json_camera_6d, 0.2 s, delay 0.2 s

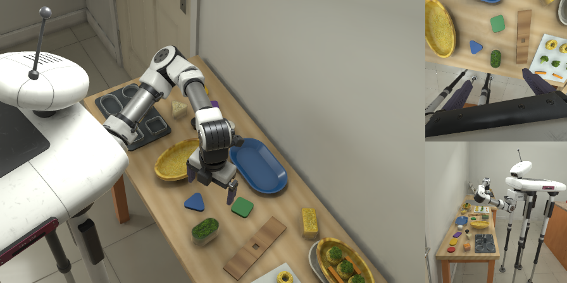R -5 123 1382, -5 61 79, 83 46 -31, 110. Base. Camera 1418, 5 -61 -79
{"arm": {"position": [-0.005, 0.123, 1.382], "rotation": [0.552, -0.642, 0.532, 0.833, 0.459, -0.310], "gripper": 0.110}, "base": [0.000, 0.000, 0.000]}

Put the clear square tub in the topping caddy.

{"arm": {"position": [-0.009, 0.061, 1.460], "rotation": [0.466, -0.686, 0.559, 0.883, 0.395, -0.252], "gripper": 0.110}, "base": [0.000, 0.000, 0.000]}
